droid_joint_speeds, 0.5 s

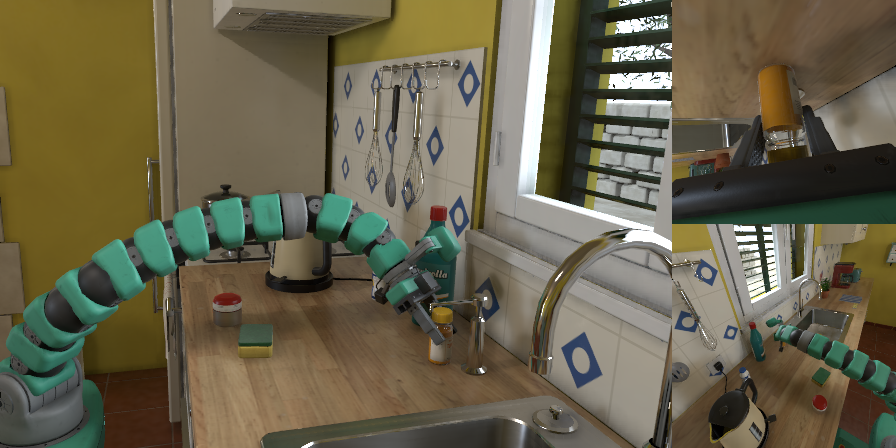R joints 37 16 -20 8 -11 22 56, 785 -237 59, 43 -57 -70, 79 61 0, 42. Torso joints 132. Camera 291 -1172 496, 28 94 -22, 96 -28 3

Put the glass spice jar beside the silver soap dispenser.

[0.00, 0.00, 0.00, 0.00, 0.00, 0.00, 0.00, 0.28, 0.000]
